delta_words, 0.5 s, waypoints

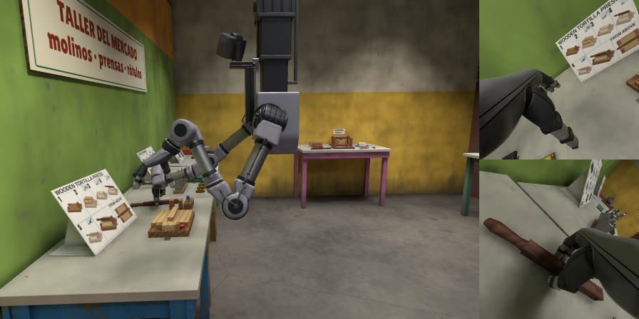R -502 548 1740, 0 100 0, -28 0 96, 39, tips 15 20 124, 23 74 125, 5 74 125, -11 40 66, -27 38 59. L -302 265 1041, -4 100 1, 100 4 4, 96, tips 15 12 123, 26 -106 124, 5 -106 125, -16 -106 122, -40 -102 103. Base. Camera 566, 0 17 99, 100 1 0

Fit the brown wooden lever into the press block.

R away 1 tipaway 0 close 17t500510500i499490500m500490500r500500500l500500500 L right 0 tipaway 0t500500500i500500500m500500500l500500500
